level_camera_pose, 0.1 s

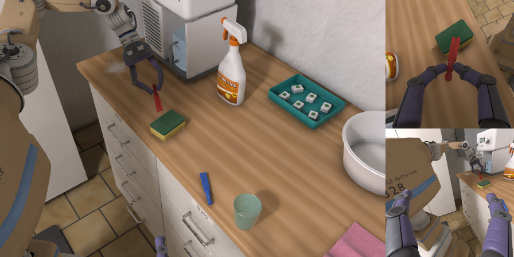R -120 526 245, -40 7 91, 90 23 38, 126, tips 0 -74 146, 0 74 147. L -122 697 864, 43 73 -52, -89 26 -37, 9, tips 0 14 146, 0 -12 146. Camera 784, 0 71 70, 100 0 0
R470632311460507591590523538126t500500500i500500500 L469674466543573448411526463009t500500500i500500500

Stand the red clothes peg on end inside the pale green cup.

L477670454543578455410537478000t500496498i500506498
